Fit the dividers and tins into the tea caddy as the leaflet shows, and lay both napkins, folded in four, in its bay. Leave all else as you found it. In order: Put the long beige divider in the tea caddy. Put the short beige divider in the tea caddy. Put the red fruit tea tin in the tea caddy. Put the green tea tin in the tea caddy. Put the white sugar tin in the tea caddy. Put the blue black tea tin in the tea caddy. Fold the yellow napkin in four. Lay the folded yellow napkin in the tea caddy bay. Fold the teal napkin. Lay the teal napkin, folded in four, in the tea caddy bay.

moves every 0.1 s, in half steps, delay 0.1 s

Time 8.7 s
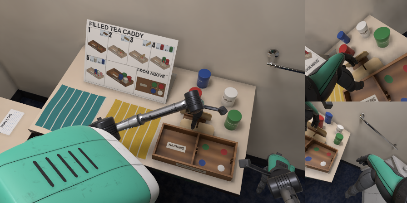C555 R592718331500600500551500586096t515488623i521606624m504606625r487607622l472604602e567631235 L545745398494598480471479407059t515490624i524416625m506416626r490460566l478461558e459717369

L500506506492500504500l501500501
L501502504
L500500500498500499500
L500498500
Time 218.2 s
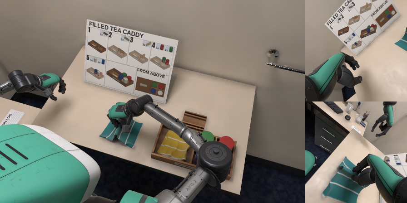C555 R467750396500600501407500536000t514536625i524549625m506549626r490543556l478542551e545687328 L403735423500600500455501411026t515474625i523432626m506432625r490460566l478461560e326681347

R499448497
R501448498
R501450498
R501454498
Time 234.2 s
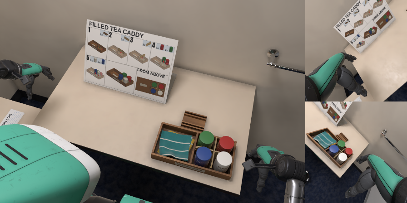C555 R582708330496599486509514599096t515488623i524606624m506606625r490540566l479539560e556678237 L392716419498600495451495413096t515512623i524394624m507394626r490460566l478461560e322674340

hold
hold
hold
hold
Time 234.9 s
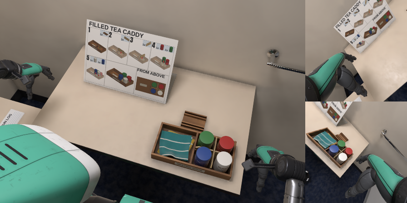C555 R582708330496599486509514599096t515488623i524606624m506606625r490540566l479539560e556678237 L392716419498600495451495413096t515512623i524394624m507394626r490460566l478461560e322674340

done
